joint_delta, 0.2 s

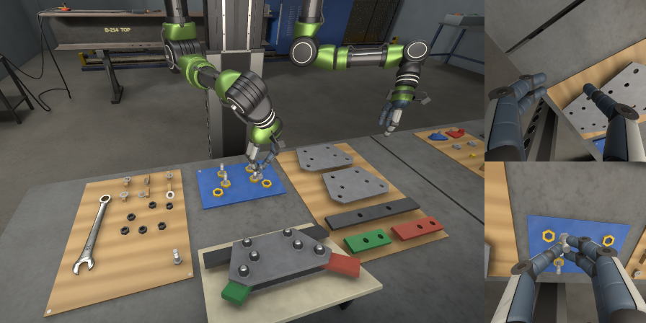R joints -18 -3 100 36 -90 98, 419 -50 105, 4 -6 -100, 20 -98 6, 0, tips 0 -11 145, 12 10 147, -12 4 145. L joints 51 -6 106 40 -96 99, 354 450 132, 0 0 -100, 82 -57 0, 55, tips 0 37 146, 12 -36 146, -12 -36 146. Torso joints 822. Base. Camera 890 -260 537, -74 24 -63, 28 96 4

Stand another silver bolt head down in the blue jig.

R437498456497556501499t500503498i500493498m500500500 L500500500500500500499t500500500i500500500m500500500
